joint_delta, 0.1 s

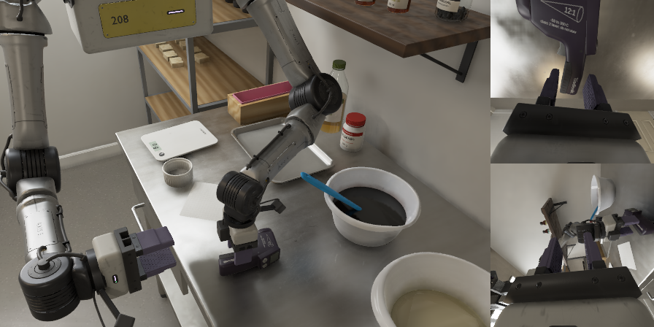R joints 20 12 -3 78 -79 90 -172, 523 -139 273, 0 100 -3, 0 -3 -100, 38. L joints 37 20 -78 87 41 -79 146, 412 52 60, 0 -1 -100, 99 -16 0, 43. Torso joints 641. Base. Camera 992 -240 790, -71 37 -60, 46 89 1

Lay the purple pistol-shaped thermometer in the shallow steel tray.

R500500500501500500501501 L487484493450487538487515
